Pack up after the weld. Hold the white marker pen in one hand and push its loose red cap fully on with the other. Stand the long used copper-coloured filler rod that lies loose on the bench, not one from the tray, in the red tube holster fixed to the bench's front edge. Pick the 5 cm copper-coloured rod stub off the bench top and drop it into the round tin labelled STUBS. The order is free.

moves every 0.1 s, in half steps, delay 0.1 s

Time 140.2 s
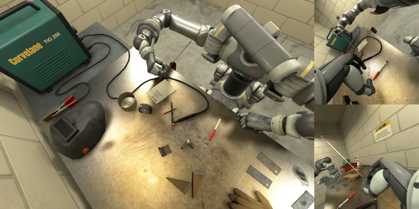C564 R497628354581537455468464413000t515532590i516543591m505538553r492535547l482535543e498641459 L575649293488599488574500433018t514482590i514439592m505463562r492467555l482467550e667630264

R503488606488506467500
R503490606488506467500
R503490606490508468500e591514559
R506490606490508468500e596498556
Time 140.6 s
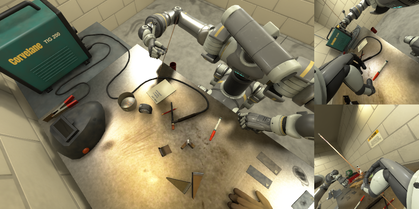C564 R498625377584512448454466418000t515532590i516543591m505538553r492535547l482535543e516649476 L575649293488599488574500433018t514482590i514439592m505463562r492467555l482467550e667630264

R505488605490508468500e598488547
R505488608490508468500e596478537
R503492603490508468500e595470529 L498502499
R506496603487508469500e590462522
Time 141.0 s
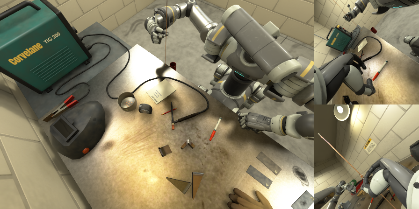C564 R498621401580487442441474424000t515532590i516543591m505538553r492535547l482535543e538647487 L575650293488599488574500433018t514482590i514439592m505463562r492467555l482467550e667630264

R507508602489506470500e579454513
R503542575492504478500e550448505
R500572544496504486500e515450497
R500572518e492462494
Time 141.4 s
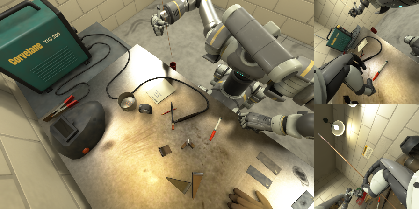C564 R499626420573468439432481429000t515532590i516543591m505538553r492535547l482535543e554637490 L575649293488599488574500433018t514482590i514439592m505463562r492467555l482467550e667630264

R501552506e479476493
R500528500500498500500e484488497
Re493496499
hold
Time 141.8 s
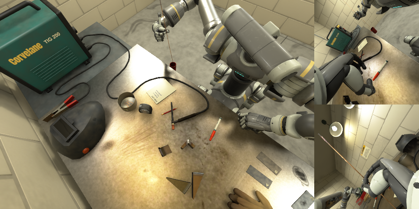C564 R499636421572466439432481429000t515532590i516543591m505538553r492535547l482535543e552631489 L575649293488599488574500433018t514482590i514439592m505463562r492467555l482467550e667630264

hold
R500522500e490492497
R503544503e479486493
R504556498
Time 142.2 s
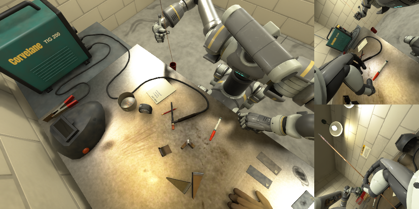C564 R500639422572466440432481429000t515532590i516543591m505538553r492535547l482535543e551630489 L575649293488599488574500433018t514482590i514439592m505463562r492467555l482467550e667630264

R505558497
R504560495
R504560495
R504554495e480522499
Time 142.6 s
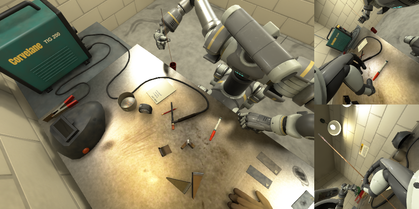C564 R500652421572466440432481429000t515532590i516543591m505538553r492535547l482535543e546631488 L575649293488599488574500433018t514482590i514439592m505463562r492467555l482467550e667630264

R504544495
R503526497
hold
hold
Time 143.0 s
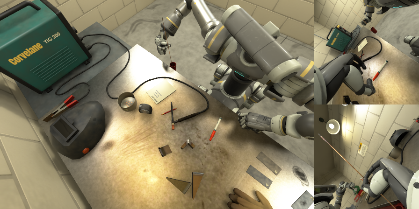C564 R501660420572466440432481429000t515532590i516543591m505538553r492535547l482535543e542634488 L575649293488599488574500433018t514482590i514439592m505463562r492467555l482467550e667630264

hold
Rt500505497i501495497
Rt501500500i500499500
Rt500499500i500501500
Rt500499500
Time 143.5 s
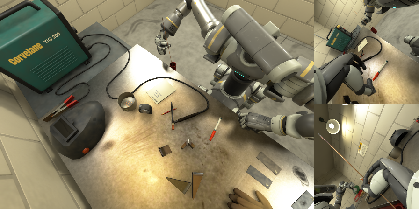C564 R501660420572466440432481429000t515532590i516543591m505538553r492535547l482535543e542634488 L575649293488599488574500433018t514482590i514439592m505463562r492467555l482467550e667630264

Rt500498500i500502500
Rt500496500i499505500m500499503r500500501l500499502
Rt500493500i499509500m500499506r500499503l501498503
Rt499491500i498511500m500499506l501498505
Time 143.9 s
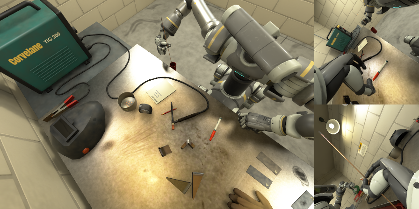C564 R501660420572466440432481429000t515529590i516546591m505537555r492535548l482535544e542634488 L575649293488599488574500433018t514482590i514439592m505463562r492467555l482467550e667630264

Rm500500505r500499505l500500503
Rt499497500m500500504l500500502
Rr500500504l500500501
Ri500501500r500500502l500500501
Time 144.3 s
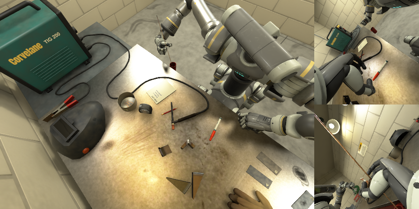C564 R501660420572466440432481429012t514522590i514556591m505536561r492534553l482533548e542634488 L575649293488599488574500433018t514482590i514439592m505463562r492467555l482467550e667630264

R491500508t500496500i499504500r500500502l500500501
R478498521t500492501i499508500l500500501
R465496530t499490500i499510500
R458494535t499491501i499511501l501499501e483510496
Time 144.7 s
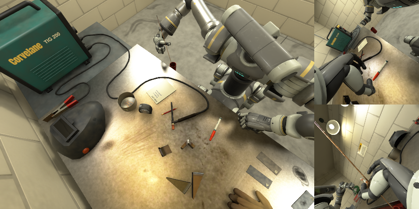C564 R498660423572466440432481429020t514517591i514562591m505536562r492534555l482533549e541634487 L575649293488599488574500433018t514482590i514439592m505463562r492467555l482467550e667630264

R458494535t499493501i499507501e483512496
R463496532e483508496
R475496521
hold
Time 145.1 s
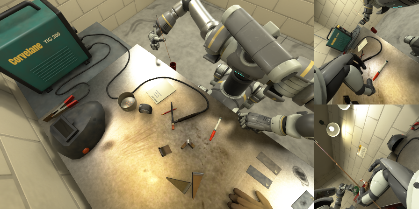C564 R489659430572467440432482429032t513509592i513570592m505536562r492534555l482532550e537636486 L575649293488599488574500433018t514482590i514439592m505463562r492467555l482467550e667630264

R499500502
hold
hold
R487502513
R472502528
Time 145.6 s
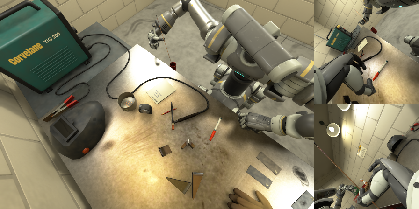C564 R488658431572466440432482429033t513508592i513570592m505536562r492534555l482532550e536636486 L575649293488599488574500433018t514482590i514439592m505463562r492467555l482467550e667630264

R459504541
R453506547e466518488
R459504541e470520489
R470502530
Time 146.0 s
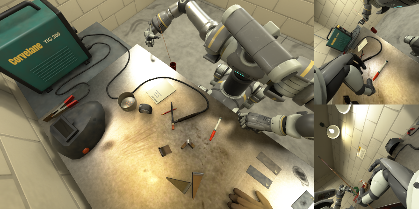C564 R482659438572467439432482429033t513508592i513570592m505536562r492534555l482532550e530639484 L575649293488599488574500433018t514482590i514439592m505463562r492467555l482467550e667630264

R486502514
hold
hold
hold
